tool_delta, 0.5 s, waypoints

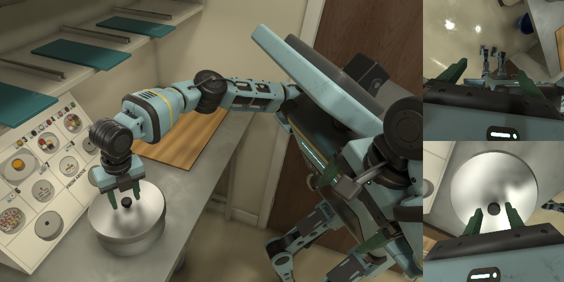R -204 606 499, 0 100 1, 84 0 54, 50. L 231 376 297, -7 98 20, -28 -21 94, 110. Base. Camera 1582, 2 63 78, 100 -4 0

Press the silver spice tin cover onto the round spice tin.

R493519445500499500520 L500500500 B500500500
